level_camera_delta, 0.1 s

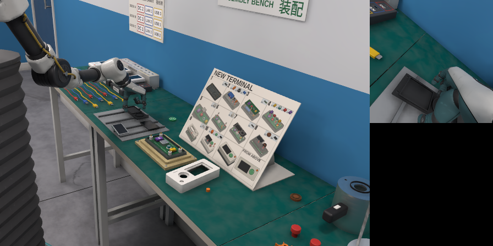R -188 593 1466, 0 100 1, 83 0 55, 48, tips 15 3 124, 15 90 125, 6 43 74, -10 40 66, -22 39 59. Base. Camera 625, 2 41 91, 100 -5 0

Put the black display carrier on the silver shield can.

R500511501500500500499t500500500i500500500m500500500r500500500l501500500 B500500500
